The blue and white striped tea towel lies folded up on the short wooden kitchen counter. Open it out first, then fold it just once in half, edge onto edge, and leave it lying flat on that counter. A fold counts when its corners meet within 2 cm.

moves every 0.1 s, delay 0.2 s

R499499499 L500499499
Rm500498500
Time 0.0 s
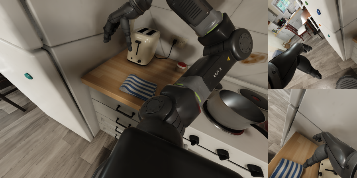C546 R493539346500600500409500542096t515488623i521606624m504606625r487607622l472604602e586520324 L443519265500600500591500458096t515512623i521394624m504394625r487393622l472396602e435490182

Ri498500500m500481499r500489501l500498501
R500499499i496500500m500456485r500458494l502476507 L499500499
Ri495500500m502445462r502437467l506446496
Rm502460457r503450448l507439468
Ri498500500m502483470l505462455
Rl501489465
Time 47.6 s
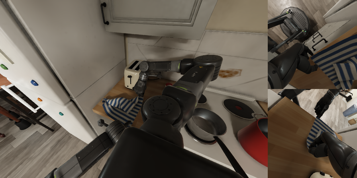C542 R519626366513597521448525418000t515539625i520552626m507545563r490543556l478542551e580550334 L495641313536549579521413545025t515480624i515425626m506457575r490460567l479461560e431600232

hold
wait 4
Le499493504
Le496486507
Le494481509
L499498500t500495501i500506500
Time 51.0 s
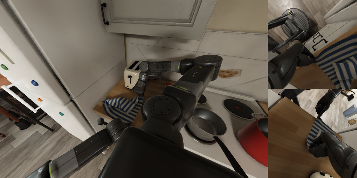C542 R519626366513597521448525418000t515539625i520552626m507545563r490543556l478542551e580550334 L495639313536551578521414547000t514459626i516446626m506456568r490460560l479460555e428590236

Lm500500497l500499498
Lm500499498
Lm500499498r499499499l500499499
Ll500499499
Lr499499499
Lr500498499l500499500
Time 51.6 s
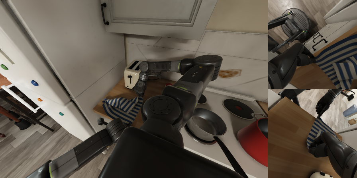C542 R519626366513597521448525418000t515539625i520552626m507545563r490543556l478542551e580550334 L495639313536551578521414547000t513458626i516446626m506455564r490459557l479460552e428590236

Ll500499500
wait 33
R498490500503501501500 L498489498501500499500e500504498
R497480501507502501500 L496477497503500499500e499509494
R495471501511502501500 L493468497504500498500e500514491
R494468501512503501500 L492464497505500498500e498509493
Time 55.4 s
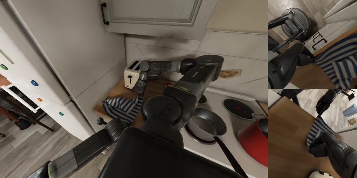C542 R519624366513596524447527419000t515539625i520552626m507545563r490543556l478542551e581550333 L495636313536550579521413546000t511457625i517447626m506455563r490457556l478458551e428591235

R492466503513503501500 L490460499505499498500e492491499
R490465504513503500500 L488456501506499498500e486477502
R487465506513503500500 L486453504506498497500e482462504
R484466506513503500500 L484451505505497497500e478449503
R482466507514502500500 L481451506505497497500e479441501
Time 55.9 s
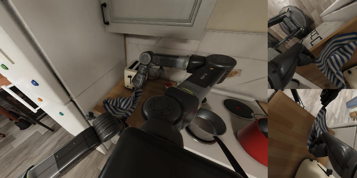C542 R516607369513589544443543430000t515539625i520552626m507545563r490543556l478542551e585548328 L490616313537542583517409538000t511457625i517446626m506455563r490457556l478458551e424590233

R481467507513502500500 L480452506505497498500e483440498
R479467508512502501500 L479454506505496498500e486441494
R477466509511502502500e486504516 L477454508505495498500e489439491
R475466511510503503500 L474456509505495497500e492441487
R474465513510503504500 L472458510505495498500e496442484
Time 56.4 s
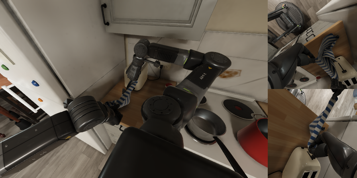C542 R507590374515577562440557444000t515540625i520552626m507545563r490543556l478542551e582548332 L481592317532533589511405531000t511457625i517446626m506455563r490457556l478458551e414562231

R471464514510503505500 L471459511505495498500e500446483
R469466515509503506500 L468462512504494498500e502456484
R467467516509503507500 L465463513504493498500e504464486
R465468517509503507500 L463466514504493499500e503475489
R464469518509504507500 L462469514504493499500e501489494
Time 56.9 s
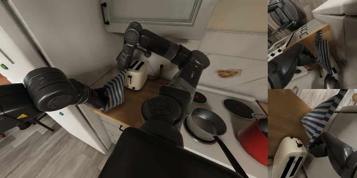C542 R493571381512567573432559457000t515540625i520552626m507545563r490543556l478542551e571550343 L467570323524524594505403524000t511456625i516446626m506455563r490457556l478458551e412533223

R463470519508504507500 L461471515504492499500
R463472520507503508500 L460474515503492499500
R465474519507503508500 L462477514502492500500e504493501
R472479515506503506500 L470482510502494500500e506489500
R481485511505502504500 L478487506502495500500e505491500
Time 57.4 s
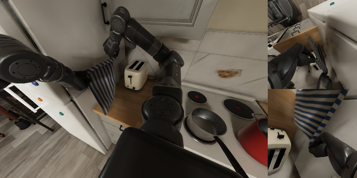C542 R474556391507559580421553468000t514541624i520552626m507545563r490543556l478542551e551554354 L447554332512518598500402518000t511456625i516446626m506455563r490457556l478458551e413526219

R491491506 L487494501
R499496503502500501500
hold
hold
hold
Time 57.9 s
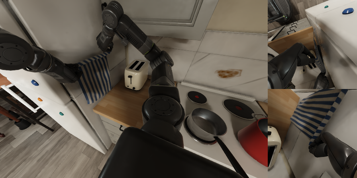C542 R466550395506556582418550472000t513542624i520552626m507545563r490543556l478542551e540556358 L440550336507515599499401516000t511457625i516446626m506455563r490457556l478458551e415522219

hold
hold
hold
hold
hold
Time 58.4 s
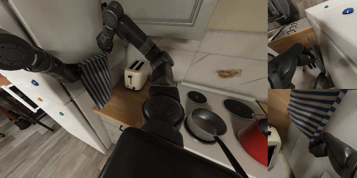C542 R466550395506556583418550472000t513542624i520552626m507545563r490543556l478542551e540556358 L440550336507515599499401515000t511457625i516446626m506455563r490457556l478458551e415522219

hold
R502500501
hold
hold
hold
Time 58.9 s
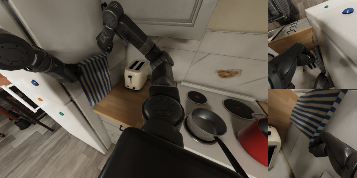C542 R466550395506556583418550472000t513542624i520552626m507545563r490543556l478542551e540556358 L440550336507515599499401515000t511457625i516446626m506455563r490457556l478458551e415522219

hold
hold
hold
hold
hold
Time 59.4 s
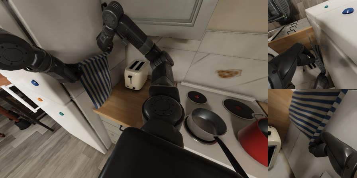C542 R466550394506556583418550472000t513542624i520552626m507545563r490543556l478542551e540556358 L440550336507515599499401515000t511457625i516446626m506455563r490457556l478458551e415522219

hold
hold
hold
hold
hold
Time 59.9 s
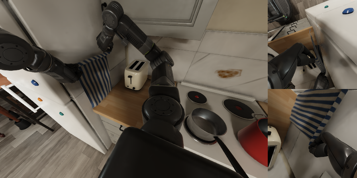C542 R466550394506556583418550472000t513542624i520552626m507545563r490543556l478542551e540556358 L440550336507515599499401515000t511457625i516446626m506455563r490457556l478458551e415522219

hold
hold
hold
hold
hold
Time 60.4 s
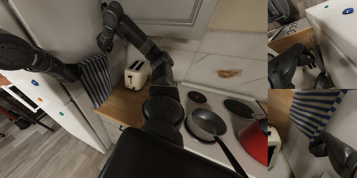C542 R466550394506556583418550472000t513542624i520552626m507545563r490543556l478542551e540556358 L440550336507515599499401515000t511457625i516446626m506455563r490457556l478458551e415522219

hold
hold
hold
R510506498501501499500 L506508495498501501500
R518512494501502499500 L515515493496503501500
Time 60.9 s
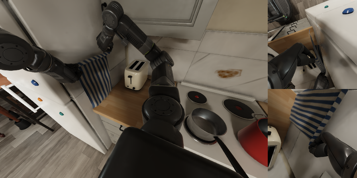C542 R466550394506556583418550472000t513542624i520552626m507545563r490543556l478542551e540556358 L440550336507515599499401515000t511457625i516446626m506455563r490457556l478458551e415522219

R526518491500503498500 L524521491495506502500
R530523488499504498500 L529526490494507502500
R532527486499504498500 L531530488494508502500
R532528485498504497500 L530531486495508502500
R532529485497504497500 L530531485496508502500
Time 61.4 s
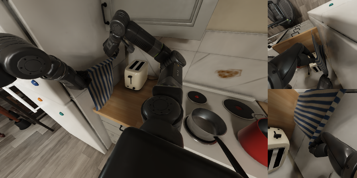C542 R476559391511556582418551476000t513542624i520552626m507545563r490543556l478542551e553554354 L450559333514522596503403522000t511457625i516446626m506455563r490457556l478458551e415523221

R533531485495504497500e539490473 L531533484496509501500
R533532485494504498500e536493472 L531533484497510501500
R532532486492504498500 L530532485497509501500
R531532487491505498500 L530532485497509501500e500519511
R529530489491505498500 L528531486498509500500e499525512
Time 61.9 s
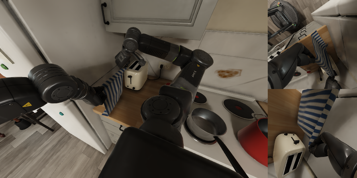C542 R493575383519561577418553478000t513542624i520552626m507545563r490543556l478542551e573549341 L467576326528529592509404527000t511457625i516446626m506455563r490457556l478458551e415527224

R523524492492504498500 L522525488499507500500e497529510
R515517494494502499500 L514517491499505500500e498525508
R507509496 L506508495e499516505
R502502498499501500500 L501502498
hold
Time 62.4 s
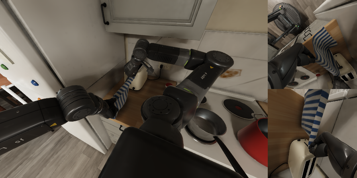C542 R505588379525570567418552476000t513542624i520552626m507545563r490543556l478542551e583546331 L478589321539532587513405529000t511457625i516446626m506455563r490457556l478458551e414539229

hold
hold
hold
hold
hold
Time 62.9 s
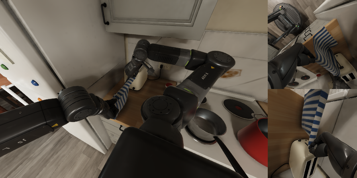C542 R506588379525570566418552477000t513542624i520552626m507545563r490543556l478542551e584546330 L479589321539532587513405529000t511457625i516446626m506455563r490457556l478458551e414540229

hold
hold
R505507498497501500500 L505507496500502500500
R512516495495502501500 L511516493499504500500e502517507
R520526493492504503500 L519527490498506501500e501538510
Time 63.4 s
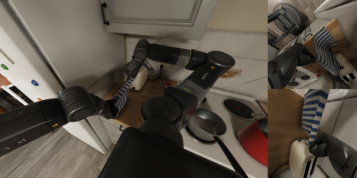C542 R506588379525571566418552476000t513542624i520552626m507545563r490543556l478542551e584546330 L479589320539532587513405529000t511457625i516446626m506455563r490457556l478458551e414540229

R525531491489504504500 L523532488498508501500e503545512
R528534490487504505500 L526536486498509501500e507550511
R529535489487503505500 L526537486498510501500e509556508
R529536489486502505500 L526537486498510501500e514562506
R528536490485502505500 L525537486498510501500e517559503
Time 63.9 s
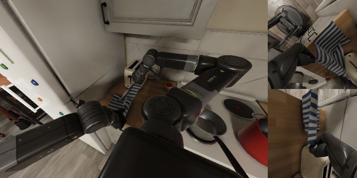C542 R518604374524583551413542473000t513542624i520552626m507545563r490543556l478542551e590547321 L491605315549535580519406530000t511457625i517446626m506455563r490457556l478458551e415557233

R527534490485501505500 L524535487499510501500e519554500
R525530491486501505500 L522532488499510501500e519549497
R522527492487500504500 L519529489499510500500e519545494
R520524492488499504500 L517526491500509500500e520540493
R519523492487498505500 L515525491500509500500e521538491
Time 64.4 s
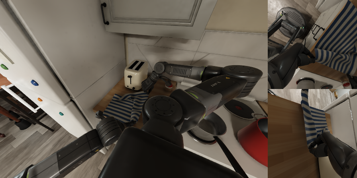C542 R532622368517595527409526467000t513542624i520552626m507545563r490543556l478542551e595551312 L504623308562538568526408528000t511456625i517446626m506455563r490457556l478458551e422586233

R518522493487497505500 L515524490500509500500e522536490
R518522494487496505500 L515524491500510500500e521531490
R517520495488495505500 L514522492500510500500e518524492
R513516496490496504500 L510517493500508500500e512515496
R509510496492497503500 L506512494499505500500
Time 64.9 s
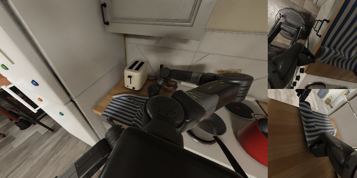C542 R542635364507600506410509458000t513542624i520552626m507545563r490543556l478542551e595558312 L513636304573538557530407523000t510456625i517447626m506455563r490457556l478458551e432606228

R504504497 L502505496
L500501498500501499500
R498499500500500500500
hold
R499499500
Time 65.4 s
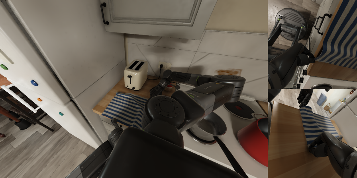C542 R545639362503600496411501454000t513542624i520552626m507545563r490543556l478542551e594562314 L516640301577538552531407521000t510455625i517447626m506455563r490457556l478458551e435610226

hold
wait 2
R502499497 L502499497501503498500e504504497
R506499494499500499500 L505499495503505495500e506510492
R510498492 L508500493504508493500e509517487
R512498490498499499500 L511500492505510491500e512520485
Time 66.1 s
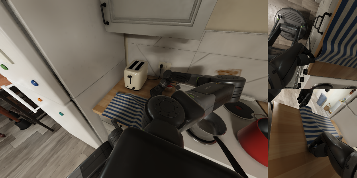C542 R546639362503600496411501454000t513542624i520552626m507545563r490543556l478542551e594562314 L517641301578537551531407520000t510455625i517447626m506455563r490457556l478458551e435611225

R514498489 L512500492505511490500e514520485
R513498490498500499500 L512500492505511490500e511515488
R510498492498500499500 L509501493504509492500
R507499494 L506499495503506494500
R503499497 L502499497
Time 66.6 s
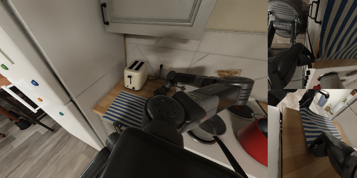C542 R553639357504600493411500454000t513542624i520551626m507545563r490543556l478542551e596560310 L524640297591519537517402508000t510455625i517447626m506455563r490457556l478458551e440620218

L500499499
hold
hold
R496496500500502499500 L497496500497498499500
R492492501499504499500 L494492500493496498500
R489488502499507498500 L491487501489493496500
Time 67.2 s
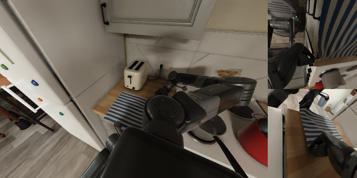C542 R555639356504600492411500454000t513542624i520551626m507545563r490543556l478542551e597560309 L526640296593515534514401505000t510455625i517447626m506455563r490457556l478458551e440621216

R486485503499508497500 L490485501486490495500
R485484503499509497500 L489484502485489495500
R485484503500509498500 L489484502484489495500e496491510
R486485503500510498500 L489484503484489494500e491486512
R486485503500510498500 L489484503485489494500e487483512
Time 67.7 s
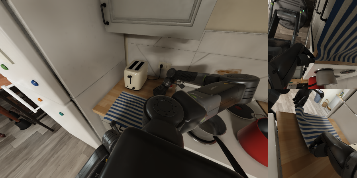C542 R550634357507599491407503463000t513542624i520551626m507545563r490543556l478542551e596557309 L522635297589516542507403523000t510455625i517447626m506455563r490457556l478458551e440619218

R487485503500509499500 L489485503485489494500e485481511
R487486503500509499500 L489485503485489493500e484479511
R488486503501509499500 L490486503486489492500e486482509
R488486503501509498500 L490486503486489492500e487483507
R488486502502508498500 L490486503486489492500e488484506
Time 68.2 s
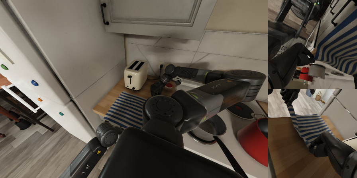C542 R543626359508599489402506480000t513542624i520551626m507545563r490543556l478542551e597553309 L516627299580522555488415551000t511455625i517447626m506455563r490457556l478458551e433611223

R488486502502508498500 L490486503486489492500e488483505
R488487502502509499500 L489487503486488492500e489485503
R489488503502509498500 L489487503486488492500e489485503
R488489503502509498500 L489488504487488491500e491489501
R487489503503509498500 L488489504487489490500e491490500
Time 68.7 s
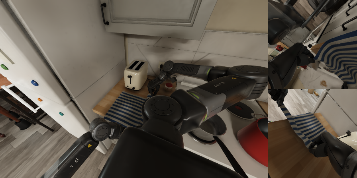C542 R538619361510599490401509496000t513542624i520552626m507545563r490543556l478542551e597549307 L512621302571527565466433566000t511456625i517447626m506455563r490457556l478458551e426602225

R486490504503510499500 L487490504487489490500e491489499
R485491505503510499500 L487491504487489491500e492492498
R485491505503510499500 L486491505488489490500e492491498
R484491505504511499500 L485491506488489490500e492492497
R483492505505512500500 L484492506488488490500e494496496
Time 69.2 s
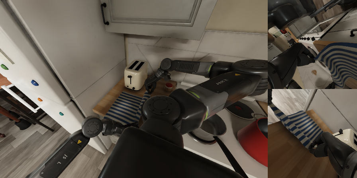C542 R532614363511599493402512514000t513542624i520552626m507545563r490543556l478542551e596543308 L506616304562533571442458570000t512456625i517447626m506455563r490457556l478458551e421597224

R482493506505512500500 L484492506488488489500e493496495
R483493506505512500500 L483493506488489489500e492493495
R483494506505513500500 L482494506488489489500e494495496
R483496506505513501500 L483496506488488489500e497502494
R482498507505514501500 L483498506489488489500
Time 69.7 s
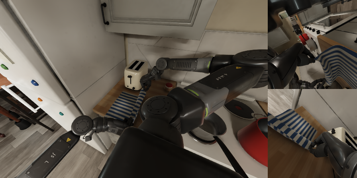C542 R524611367511599498407511535000t512542624i520551626m507545563r490543556l478542551e594536309 L498612308553539575423485562000t512456625i517446626m506455563r490457556l478458551e416593222

R482498507505515501500 L484498506489488489500
R482500506505515501500 L483500507489488489500
R482501505505516502500t505514495 L482501507490488489500e495499494
R483503505506516502500 L483502506490489488500e494498494
R483503505506517503500 L483502506490488488500e497502493
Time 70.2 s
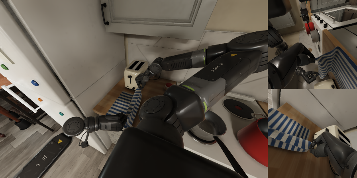C542 R516610371510599504418506557000t511542624i520551626m507545563r490543556l478542551e587526315 L490611312545545577411513545000t512456625i517446626m506455563r490457556l478458551e414595218

R484503506506518503500 L484503506490488488500
R485504506506519503500 L486504506490489489500
R485506506505520503500 L486507505490489489500
R487508505504519504500 L487508504491489489500
R488509504504518504500 L488509503492490490500
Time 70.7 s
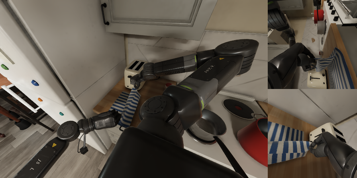C542 R508613374508599510440496580000t510543623i520549625m507545563r490543556l478542551e587535322 L482613315539551577410538521000t512456625i517446626m506455563r490457556l478458551e413597214

R491507503504514503500 L491508502494493492500
R493505502503510503500 L494506502496495495500
R497503500501506501500 L497503501498497497500
hold
hold
